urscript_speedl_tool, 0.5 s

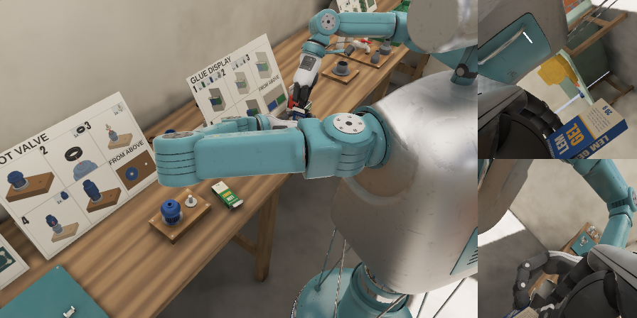R 178 591 806, -4 100 -7, -53 -8 -85, 2, tips 15 32 125, 17 53 126, 7 45 62. L 178 627 800, 50 14 86, -87 0 50, 35, tips 15 -21 124, 21 -70 125, 4 -71 125. Base. Camera 1628, 0 71 71, 100 0 0

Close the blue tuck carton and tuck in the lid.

speedl(in_tool([0.000, 0.000, -0.002, 0.00, 0.00, 0.00]), a=5) # right
rq_move(235) # right
set_thumb([-0.001, 0.001, -0.001]) # right
set_index([-0.002, 0.015, -0.005]) # right
set_middle([0.000, 0.000, 0.000]) # right
speedl(in_tool([0.000, 0.000, 0.000, 0.00, 0.00, 0.00]), a=5) # left
rq_move(202) # left
set_thumb([-0.001, -0.002, -0.001]) # left
set_index([0.000, 0.000, 0.000]) # left
set_middle([0.000, 0.000, 0.000]) # left
set_base([0.000, 0.000, 0.000])
